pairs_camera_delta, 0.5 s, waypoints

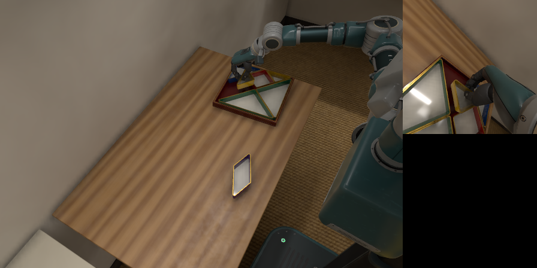R 157 -223 1188, 10 60 79, -92 -24 30, 0, tips 15 39 124, 23 52 125, 7 51 125, -10 42 56, -22 41 51. Camera 908, -3 -59 -81

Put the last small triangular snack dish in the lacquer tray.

position x=+2 y=+2 z=+5 rotation rx=+0.0 ry=+0.1 rz=-0.1 thumb thumb_x=+1 thumb_y=+20 thumb_z=-8 index index_x=-2 index_y=-10 index_z=-4 middle middle_x=-2 middle_y=-10 middle_z=-6 ring ring_x=+0 ring_y=+1 ring_z=+0 little little_x=+1 little_y=-1 little_z=+1
